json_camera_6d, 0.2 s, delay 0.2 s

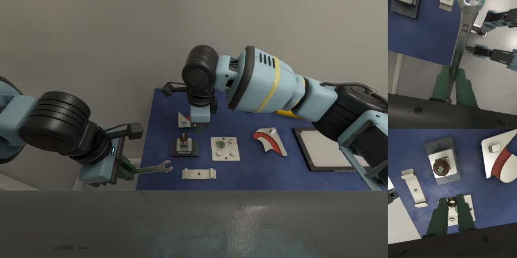R 15 -6 530, 0 58 81, 1 -81 58, 15. L -160 107 426, 21 56 80, 7 81 -58, 12. Base. Head 0 54. Camera 551, 0 -59 -81
{"right": {"position": [0.015, -0.006, 0.530], "rotation": [-1.000, -0.005, 0.004, 0.006, -0.811, 0.584], "gripper": 0.015}, "left": {"position": [-0.160, 0.107, 0.426], "rotation": [0.976, -0.174, -0.128, 0.067, 0.809, -0.585], "gripper": 0.012}, "base": [0.000, 0.000, 0.000], "head": [0.000, 0.944]}

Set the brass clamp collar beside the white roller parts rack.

{"right": {"position": [0.038, 0.012, 0.557], "rotation": [-1.000, -0.004, 0.005, 0.006, -0.810, 0.586], "gripper": 0.012}, "left": {"position": [-0.160, 0.107, 0.426], "rotation": [0.976, -0.174, -0.129, 0.067, 0.809, -0.584], "gripper": 0.000}, "base": [0.000, 0.000, 0.000], "head": [0.000, 0.943]}
